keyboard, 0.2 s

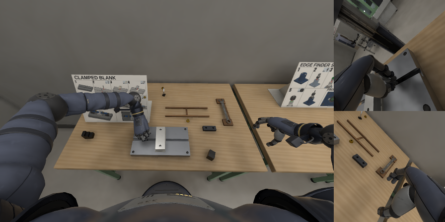R 426 491 232, 0 100 0, -19 0 98, 69, tips 15 4 125, 24 89 126, 7 89 125, -10 41 66, -22 39 60. L -125 624 279, 23 97 -12, -11 15 98, 0, tips 14 -38 124, 25 -52 126, 6 -51 125, -10 -42 58, -22 -41 52. Base. Camera 682, 0 80 59, 100 0 0

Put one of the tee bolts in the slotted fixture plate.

L> d18 s1 thumb 0 2 1 index 0 -1 0
